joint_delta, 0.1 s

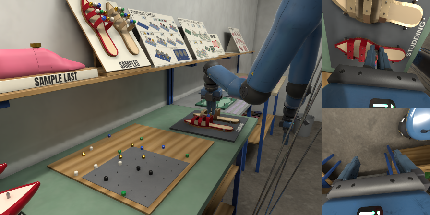R joints 86 0 70 0 -70 -86, 102 -539 679, 0 0 -100, 0 100 0, 94. L joints -43 22 82 7 -97 136, 439 -153 906, 1 -17 -98, -100 -4 0, 12. Torso joints 745. Base. Camera 82 894 1243, 51 -81 -28, -85 -53 0

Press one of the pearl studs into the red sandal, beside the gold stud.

L500501498500501500513 B500500500
